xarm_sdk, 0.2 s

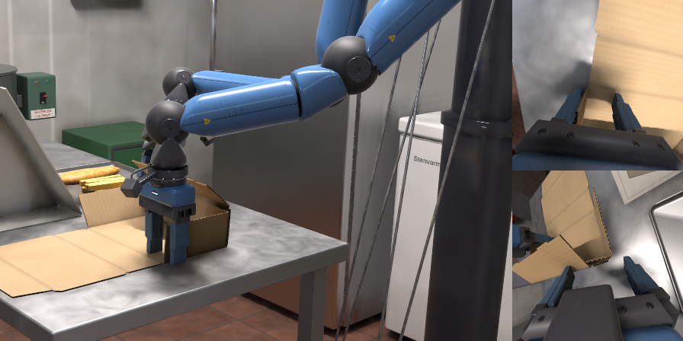R 531 -205 70, 44 47 -76, 15 -88 -46, 92. L 604 45 14, 0 -2 -100, 27 -96 2, 55. Base. Camera 1124 1332 512, -46 -85 -25, -89 46 4
right.set_servo_cartesian([530.7, -205.3, 70.3, -149.2, -27.2, -5.3])
right.set_gripper_position(835)
left.set_servo_cartesian([603.8, 44.5, 14.0, 179.0, 0.4, 16.0])
left.set_gripper_position(495)
base.move(0.0, 0.0, 0.0)

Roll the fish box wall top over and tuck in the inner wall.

right.set_servo_cartesian([544.1, -201.9, 65.9, -146.4, -25.2, -6.5])
right.set_gripper_position(830)
left.set_servo_cartesian([596.7, 43.5, -0.3, 181.5, 1.9, 15.6])
left.set_gripper_position(474)
base.move(0.1, -0.2, 0.0)
